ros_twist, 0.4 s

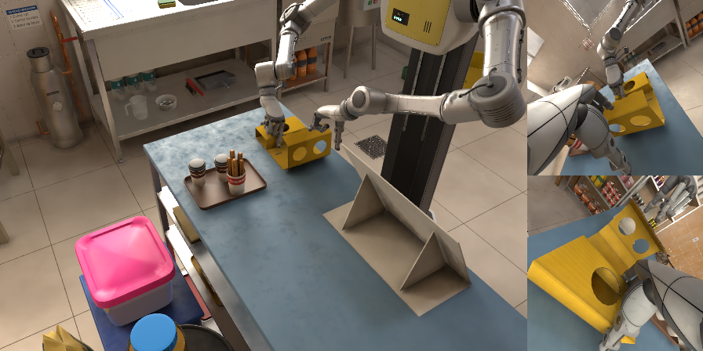R 510 -252 23, 26 -3 -96, 23 97 3, 76, tips 8 -13 132, 16 113 134, 7 47 79, -11 44 72. L 498 -5 156, 11 -11 -99, -11 99 -12, 71, tips 9 10 133, 16 -107 136, 7 -47 81, -11 -43 71. Base. Camera 1440 806 1055, -49 -58 -66, -76 65 0

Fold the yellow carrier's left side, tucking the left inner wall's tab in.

right_twist: {linear: {x: 0.000, y: 0.000, z: 0.000}, angular: {x: 0.00, y: 0.00, z: 0.00}}
right_gripper: {position: 0.060}
right_thumb: {thumb_x: 0.000, thumb_y: 0.004, thumb_z: 0.001}
right_index: {index_x: 0.000, index_y: 0.000, index_z: 0.000}
right_middle: {middle_x: 0.001, middle_y: 0.000, middle_z: 0.002}
right_ring: {ring_x: 0.000, ring_y: 0.000, ring_z: 0.000}
left_twist: {linear: {x: -0.018, y: -0.072, z: -0.091}, angular: {x: -0.53, y: 0.12, z: 0.03}}
left_gripper: {position: 0.071}
left_thumb: {thumb_x: 0.000, thumb_y: 0.000, thumb_z: 0.000}
left_index: {index_x: 0.000, index_y: 0.000, index_z: 0.000}
left_middle: {middle_x: 0.000, middle_y: 0.000, middle_z: 0.000}
left_ring: {ring_x: 0.000, ring_y: 0.000, ring_z: 0.000}
cmd_vel: {linear: {x: 0.000, y: 0.000}, angular: {z: 0.000}}
